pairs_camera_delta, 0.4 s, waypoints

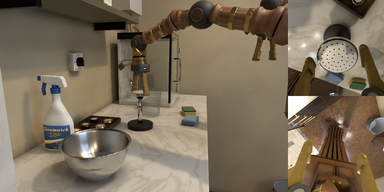R 503 -160 895, 1 98 21, 87 -11 48, 100. L -18 -22 971, 2 98 20, -48 -17 86, 100. Camera 349, 0 -98 -21

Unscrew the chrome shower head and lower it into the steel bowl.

R: position x=+0 y=+0 z=+0 | L: position x=-1 y=+17 z=+4 rotation rx=+0.4 ry=+28.0 rz=+6.1 grip=-20
